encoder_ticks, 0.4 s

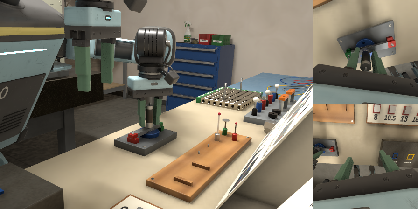R joints 137 34 -81 108 -70 103 -103, 440 -131 212, 0 0 -100, 0 -100 0, 70. L joints 110 33 -75 112 87 -102 -150, 455 124 60, -1 0 -100, -73 -68 0, 32. Torso joints 376. Camera 696 -588 310, -29 92 -26, 95 31 4
3609,2437,1126,3274,1255,3219,880,70,3303,2427,1190,3323,3036,889,347,32,376

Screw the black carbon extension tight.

3609,2437,1126,3274,1255,3219,880,70,3289,2426,1206,3324,3029,878,739,32,376
